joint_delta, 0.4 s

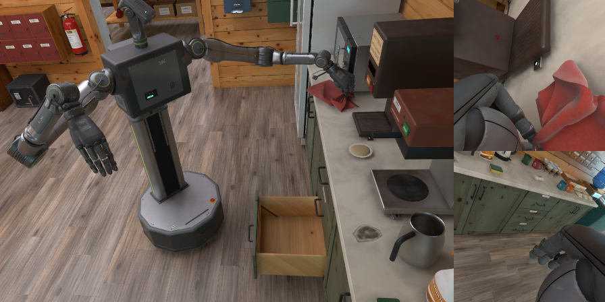R joints 46 71 117 74 -107 38, 568 -450 1247, 0 0 -100, 100 0 0, 114, tips 18 -13 147, 25 124 148, 5 125 149, -15 125 145, -33 123 122. L joints 22 66 58 56 -51 -37, 628 878 949, 5 48 -87, -99 10 0, 0, tips 17 -43 149, 20 -59 149, 7 -52 83, -11 -49 74, -25 -48 67. Torso joints 755. Camera 1554 -623 1947, -64 44 -63, 63 77 -10

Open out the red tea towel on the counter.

R500501500501501500500 L504483486474524492501t501492497i500504499m500500500r500500500l500500500
